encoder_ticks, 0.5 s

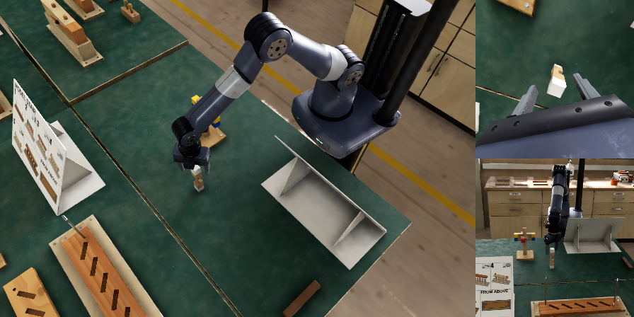R joints 5 58 69 -3 54 -50, 597 -61 910, -3 -4 -100, -73 68 -1, 74. Torso joints 589. Base. Camera 811 547 1902, -30 -47 -83, -84 54 0
2110,2712,2828,2011,2666,1476,74,589,0,0,2048

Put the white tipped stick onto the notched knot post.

2153,2671,2938,2164,2493,1497,74,589,0,0,2048
